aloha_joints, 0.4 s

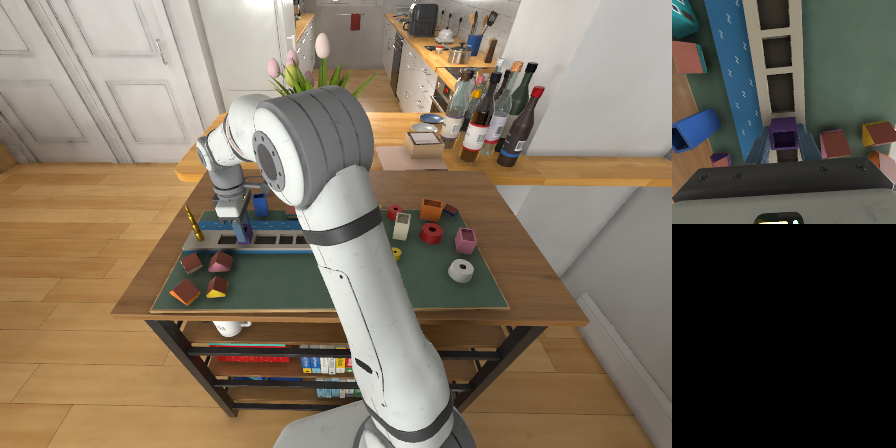R joints -23 27 92 -1 61 129, 572 218 57, 0 -1 -100, -97 26 -1, 35. Torso joints 455. Base. Head -15 42. Camera 5 128 553, 72 -19 -67, -26 -97 0
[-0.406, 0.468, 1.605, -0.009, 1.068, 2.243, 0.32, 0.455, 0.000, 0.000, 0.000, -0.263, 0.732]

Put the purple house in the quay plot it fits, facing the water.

[-0.406, 0.470, 1.608, -0.008, 1.063, 2.242, 0.43, 0.455, 0.000, 0.000, 0.000, -0.263, 0.732]
